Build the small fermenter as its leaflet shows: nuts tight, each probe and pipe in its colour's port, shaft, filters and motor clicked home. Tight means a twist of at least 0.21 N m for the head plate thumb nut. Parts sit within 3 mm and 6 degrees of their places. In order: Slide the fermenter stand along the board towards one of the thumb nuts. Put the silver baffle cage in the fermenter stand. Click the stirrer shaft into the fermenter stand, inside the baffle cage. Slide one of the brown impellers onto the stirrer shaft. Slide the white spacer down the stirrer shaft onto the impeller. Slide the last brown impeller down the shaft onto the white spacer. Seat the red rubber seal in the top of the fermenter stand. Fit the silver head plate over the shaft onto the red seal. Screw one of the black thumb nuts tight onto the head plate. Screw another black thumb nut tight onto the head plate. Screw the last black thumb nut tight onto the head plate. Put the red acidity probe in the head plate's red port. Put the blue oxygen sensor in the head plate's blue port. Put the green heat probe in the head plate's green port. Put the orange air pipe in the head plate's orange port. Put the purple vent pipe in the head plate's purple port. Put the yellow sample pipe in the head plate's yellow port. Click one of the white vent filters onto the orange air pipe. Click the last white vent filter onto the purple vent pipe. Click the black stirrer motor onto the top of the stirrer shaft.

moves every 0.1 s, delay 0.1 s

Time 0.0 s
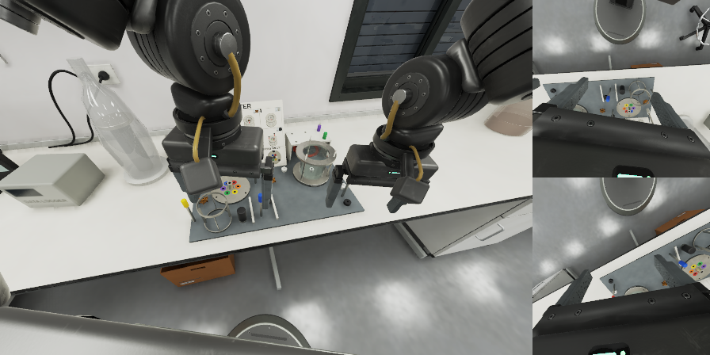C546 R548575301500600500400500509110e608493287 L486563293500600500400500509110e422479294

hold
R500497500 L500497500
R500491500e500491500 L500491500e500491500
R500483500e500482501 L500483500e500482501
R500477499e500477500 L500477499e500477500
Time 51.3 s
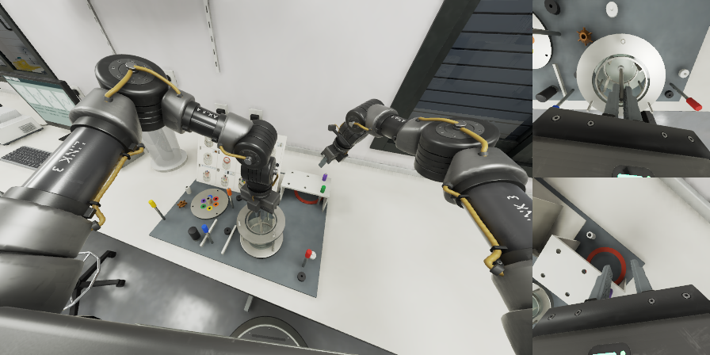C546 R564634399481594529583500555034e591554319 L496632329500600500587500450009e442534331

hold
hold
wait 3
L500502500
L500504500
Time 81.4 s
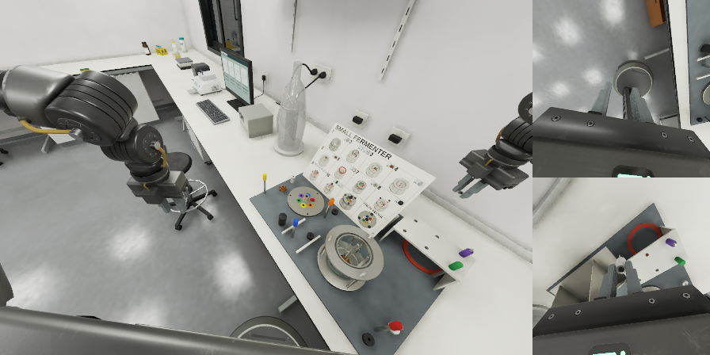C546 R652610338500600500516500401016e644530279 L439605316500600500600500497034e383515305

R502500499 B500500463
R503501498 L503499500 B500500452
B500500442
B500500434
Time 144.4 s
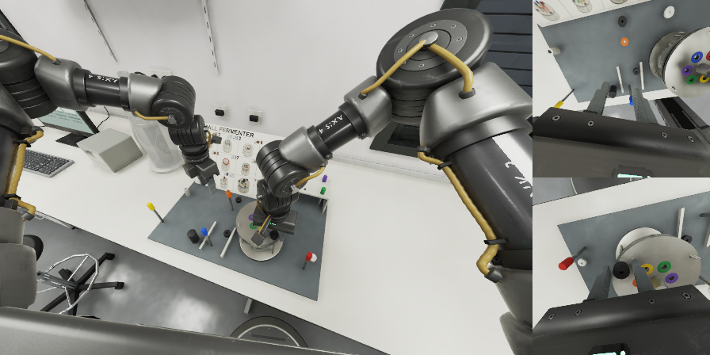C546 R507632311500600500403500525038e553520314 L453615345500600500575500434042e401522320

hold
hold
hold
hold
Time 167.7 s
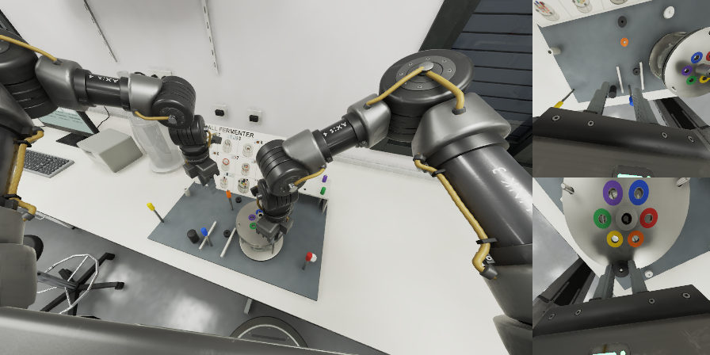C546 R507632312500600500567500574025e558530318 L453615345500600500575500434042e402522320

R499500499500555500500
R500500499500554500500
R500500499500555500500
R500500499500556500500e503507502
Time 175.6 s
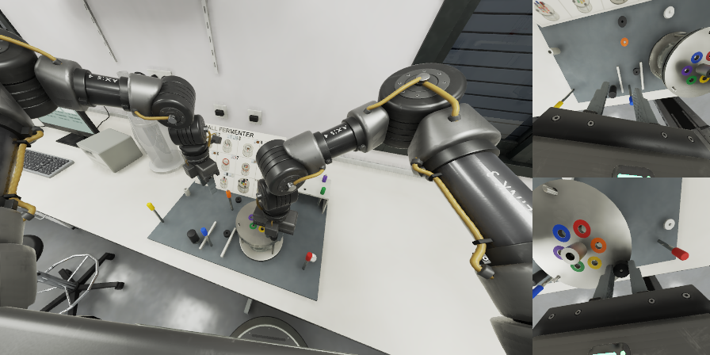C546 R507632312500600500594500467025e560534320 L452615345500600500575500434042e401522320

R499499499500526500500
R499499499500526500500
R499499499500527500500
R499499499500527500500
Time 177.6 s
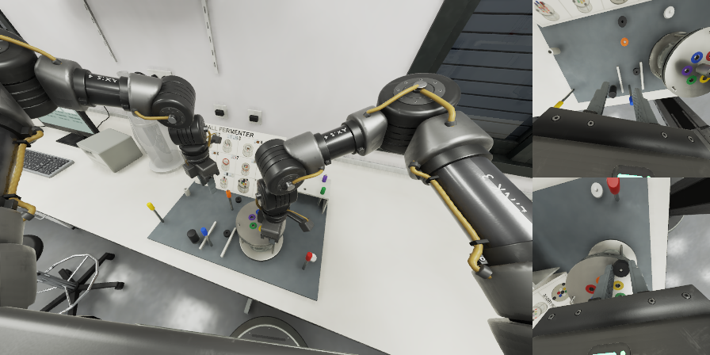C546 R507632312500600500473500404026e561537320 L452615345500600500575500434042e401522320

R500500499500518500500
R500500499500521500500
R501500499499520500500e501500500
R501500498499513500500
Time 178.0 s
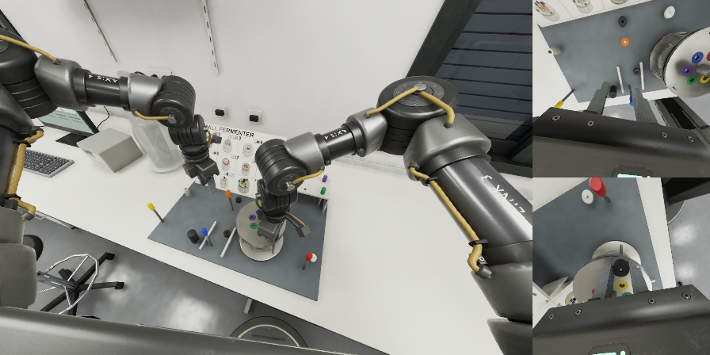C546 R507632312500600500452500412027e561538320 L453615345500600500575500434042e402522320

R500500498500505500500
R500500499
hold
hold
R500500499500500500515 L501502498500496500494
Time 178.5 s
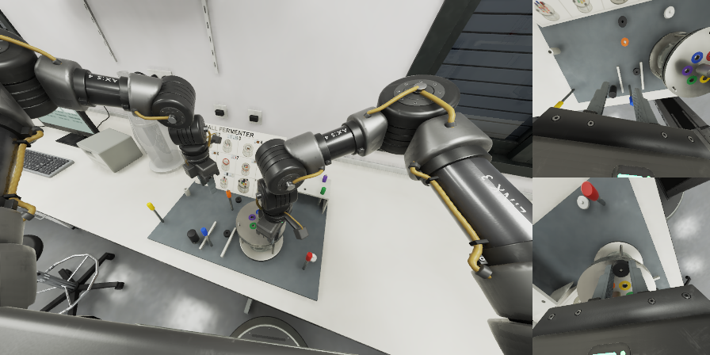C546 R507632312500600500445500416027e561538321 L453615345500600500575500434042e402522320

R500500499500500500509 L502506497500492500500
L502509496500487500500
L503511496500484500500
L503513495500482500500
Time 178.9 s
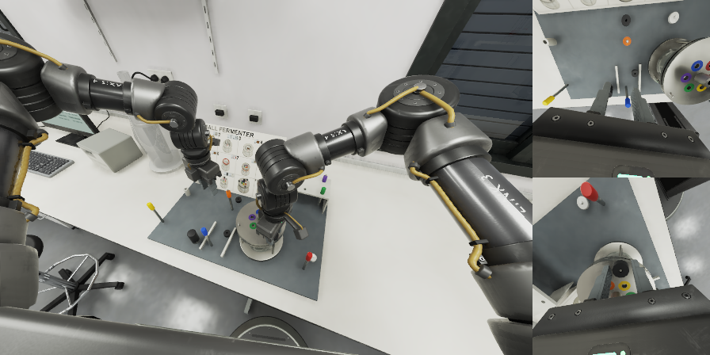C546 R507632312500600500445500416036e561538321 L453618344500600500584500446036e402524321

R500498500 L503514495500481500500
R500491500 L503514495500481500500
R501483499500499500500 L503513494500481500500
R506477497500495500500 L502513494500481500500
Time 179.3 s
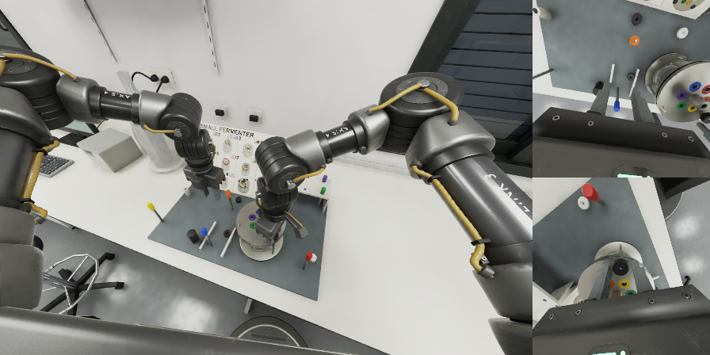C546 R507630311500600500445500416036e562537320 L455624342500600500596500471036e402529323

R513478493500489500496 L502512495500482500500
R524485489500485500500 L503512495500482500500
R532494486500483500500 L504512495500481500500e504507503
R535502485500483500500 L505512496500481500500
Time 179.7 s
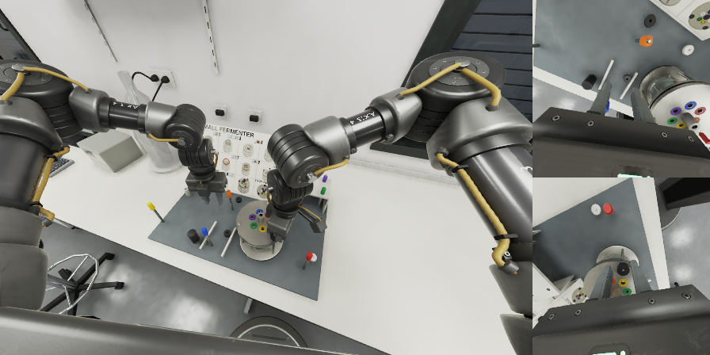C546 R515622308500600500460501408032e568530319 L456629340500600499600500499036e403534325

R534508485499484500500 L504512496500482500500
R531512485499484500500 L503512496500482500500
R528514485500484500500 L502513496500481500500
R522513488500488499500 L502513496500481500500
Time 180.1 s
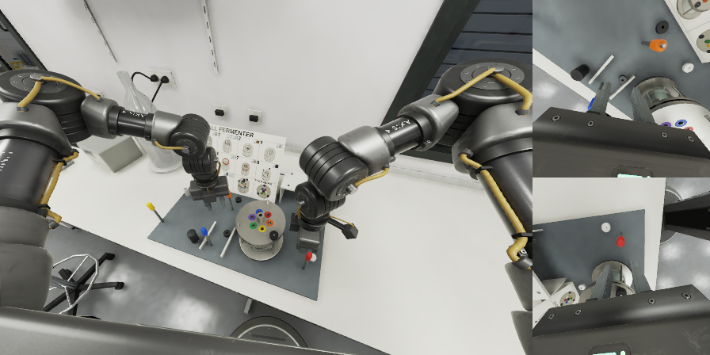C546 R528626302500600500484500401032e580532319 L457634338500600499596500526036e404538326

R515509493500493499500 L503513495500481500500
R507505497500496500500 L504513495500481500500
L503513495500482500500
R500500499 L503513495501481500500
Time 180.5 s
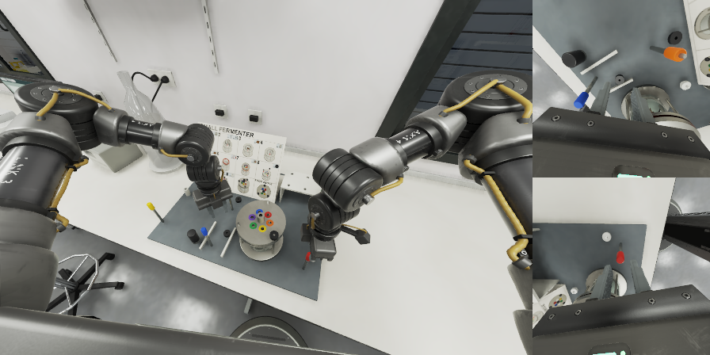C546 R534629299500600500494500400032e586535319 L459640336500600499585500553036e405543327

Re499497500 L503513495500481500500
L503513495500481500500
L503513495500482500500
L503514495500482500500e504508502
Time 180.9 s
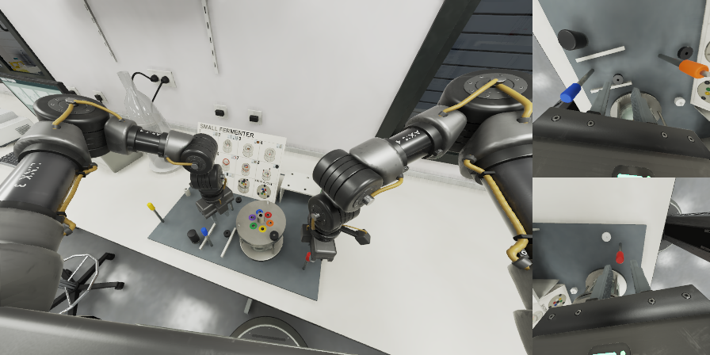C546 R534629299500600500494500400032e586535319 L460645335500600500570500572036e406548328

L503513495500481500500e504508502
L503512496500481500500
L503512496500482500500
L503514495500481500500
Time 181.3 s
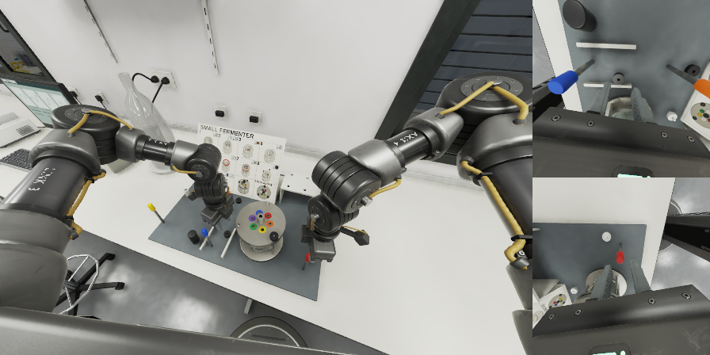C546 R534630299500600500494500400032e585536319 L461653333500600500544500590036e408554329

L503512495500482500500
L502510496500486500500
L501506497500491500500
L501503499500495500500
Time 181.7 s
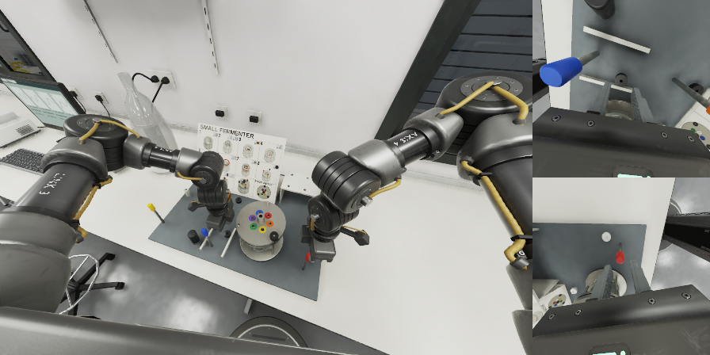C546 R534630299500600500494500400032e585536319 L462658331500600499522501598036e409559329

R500500500
hold
hold
L499509500
L499518500
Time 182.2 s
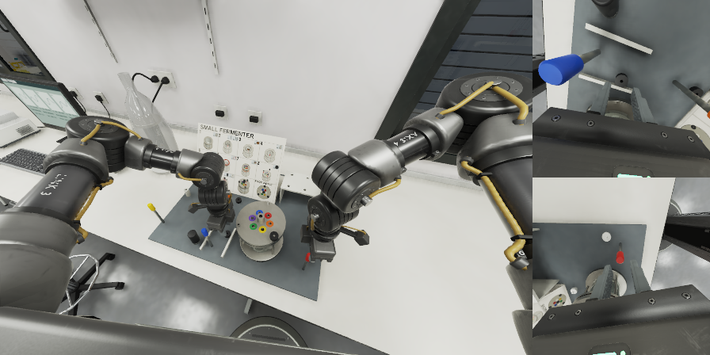C546 R534630299500600500494500400032e585536319 L462658331500600499519501598036e409560329

L499521500
L500519500
L500516500501500500500
L500513499
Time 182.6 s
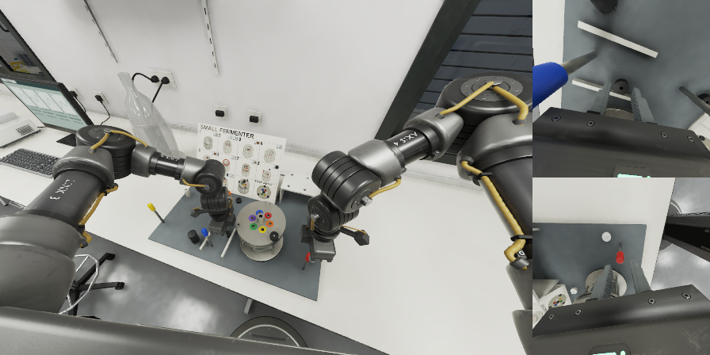C546 R534630299500600500494500400032e585536319 L462666331500600499519501598036e410566329

L500507499
L500503499
hold
L500500500500500500464
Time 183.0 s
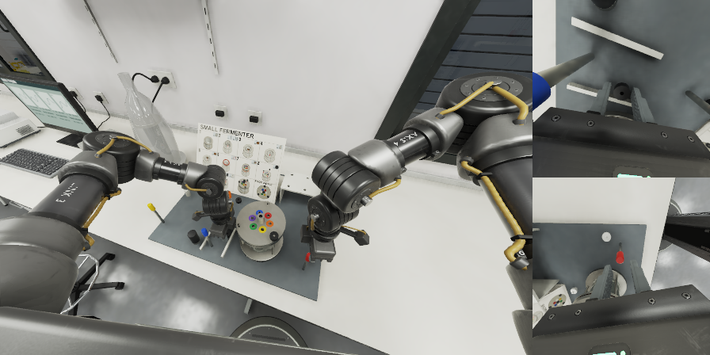C546 R534630299500600500494500400032e585536319 L462670331500600500519500598036e410569329

hold
hold
hold
hold
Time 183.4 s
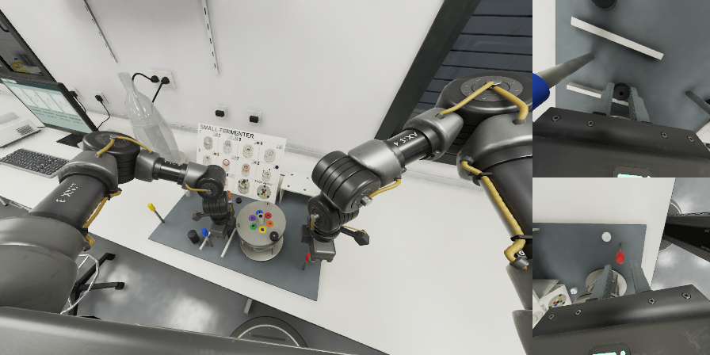C546 R534630299500600500494500400032e585536319 L462670331500600500519500598026e410569329

hold
L500497500
L499488500
L499477500
L499472499
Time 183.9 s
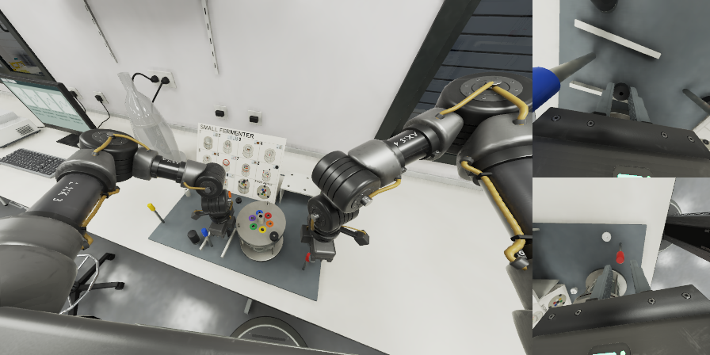C546 R534630299500600500494500400032e585536319 L462668330500600500519500598026e410567329

L500473499e497479501
L500483499e499485501
L500494500
hold
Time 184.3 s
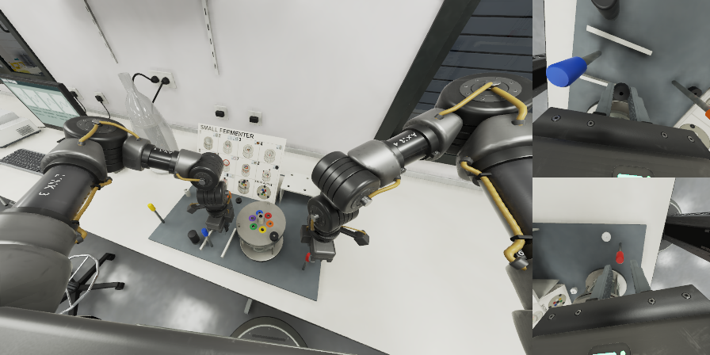C546 R534630299500600500494500400032e585536319 L462657330500600500519500598026e408559329

hold
hold
hold
L502493500500497500500
L504485499500493500500
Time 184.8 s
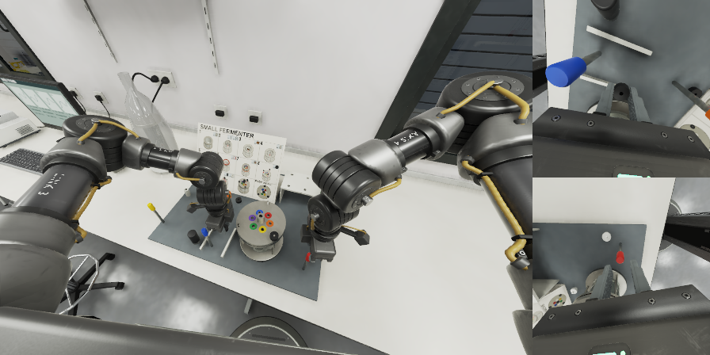C546 R534630299500600500494500400032e585536319 L462657330500600500519500598026e408559329

L505475498500488500500
L505468497500484500500
L505465497500482500500e503471500
L507465495499482500500e506463500
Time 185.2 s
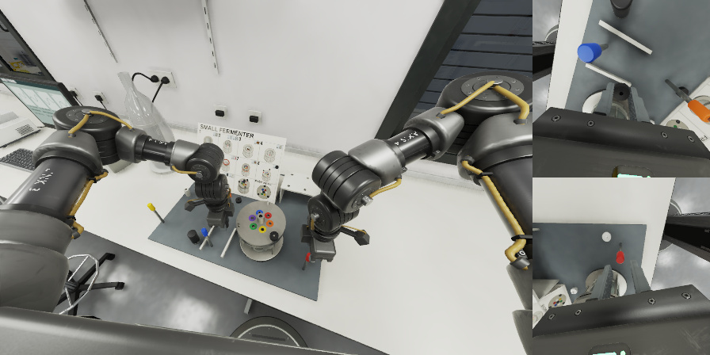C546 R534630299500600500494500400032e585536319 L463647330500600500503500600026e408553329

L508467495499483500500e509466499
L510469495500482500500e508472498
L512473493500482500500e512473498
L515478491499482500500e516474499
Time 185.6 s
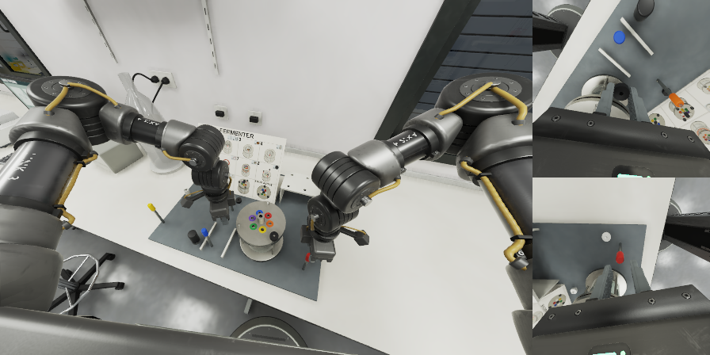C546 R534630299500600500494500400032e585536319 L467633328500600501476500597026e411539329

L519482489499483500500e521479500
L522487487500484500500
L520493488500487500500
L515497491500491500500
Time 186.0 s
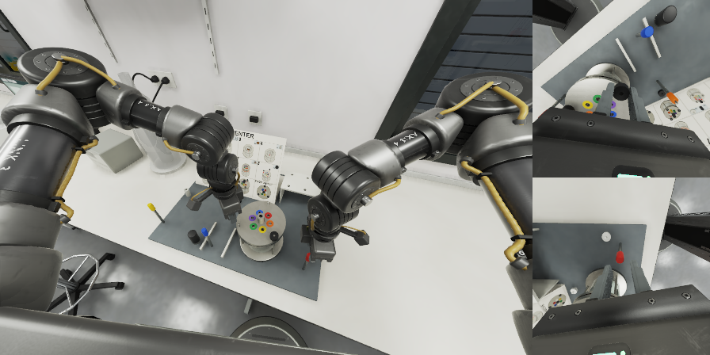C546 R534630299500600500494500400032e585536319 L475625324500600500452500588026e420530329

L508499495500495500500
hold
hold
hold
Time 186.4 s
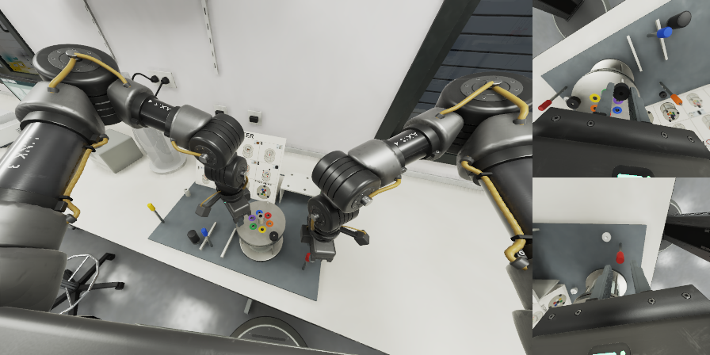C546 R534630299500600500494500400032e585536319 L479624321500600500444500583026e424530330

hold
hold
L500505501
L499511501
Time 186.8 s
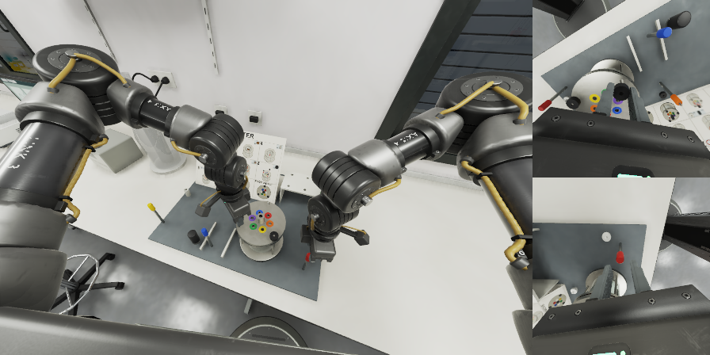C546 R534630299500600500494500400032e585536319 L479625321500600500444500583026e424530330

L499512501
L499510501
L500508500
L501507500
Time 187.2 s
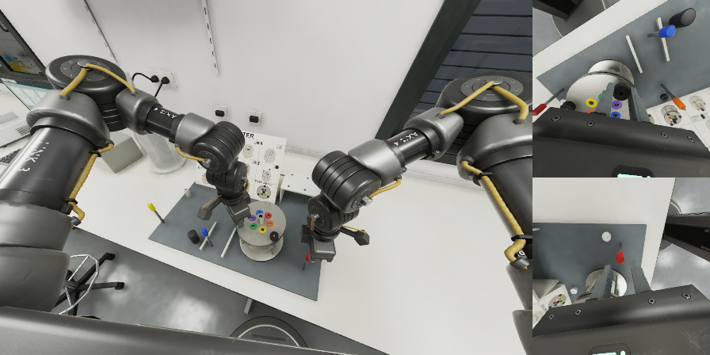C546 R534630299500600500494500400032e585536319 L478629322500600500445500583026e425534330

L501504500
hold
hold
hold
hold
